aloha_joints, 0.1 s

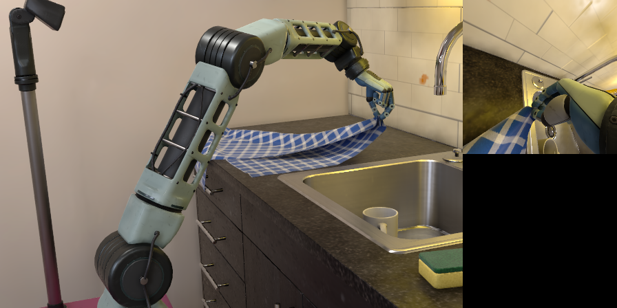R joints -8 28 28 71 -49 74 78, 946 155 1024, -1 0 -100, 80 -60 0, 0, tips 14 36 103, 20 47 104, 5 46 104, -9 36 47, -18 35 43. Camera 120 -1283 1328, 28 93 -23, 95 -30 -6
[-0.133, 0.482, 0.490, 1.245, -0.853, 1.294, 1.361, 0.00, 0.014, 0.036, 0.103, 0.020, 0.047, 0.104, 0.005, 0.046, 0.104, -0.009, 0.036, 0.047, -0.018, 0.035, 0.043]

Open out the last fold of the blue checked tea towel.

[-0.096, 0.549, 0.513, 1.238, -0.889, 1.169, 1.272, 0.00, 0.014, 0.043, 0.101, 0.019, 0.043, 0.103, 0.005, 0.043, 0.103, -0.009, 0.036, 0.047, -0.018, 0.036, 0.043]
